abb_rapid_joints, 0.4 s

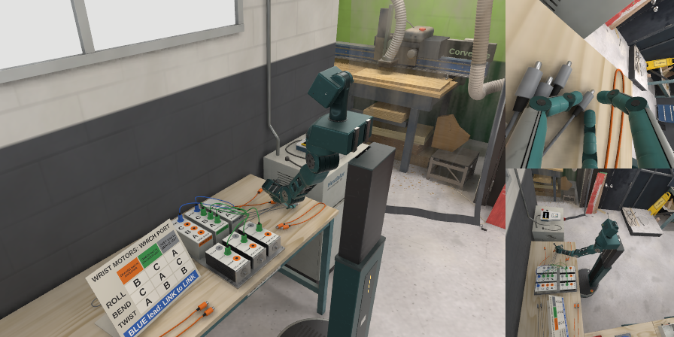R joints 26 31 46 -40 -51 162, 439 -364 25, -47 -64 -61, -88 26 40, 26, tips 0 -22 152, 19 11 152, -18 11 152. Torso joints 752. Base. Camera -559 1183 1252, 56 -67 -48, -78 -63 -2
MoveAbsJ [26.1,30.7,45.6,-39.9,-50.6,162.3], vmax, fine, tool0;
g_MoveTo 26.5;
Set_thumb [0.0,-21.6,151.9];
Set_index [18.7,10.8,152.3];
Set_middle [-18.5,10.7,152.3];
Set_torso [752.2];
Set_base [0.0,0.0,0.0];

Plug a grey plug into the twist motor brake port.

MoveAbsJ [26.3,31.2,44.4,-40.2,-49.9,162.8], vmax, fine, tool0;
g_MoveTo 26.7;
Set_thumb [0.0,-21.7,151.9];
Set_index [18.4,10.3,152.6];
Set_middle [-18.4,11.1,152.2];
Set_base [-0.1,0.0,0.0];
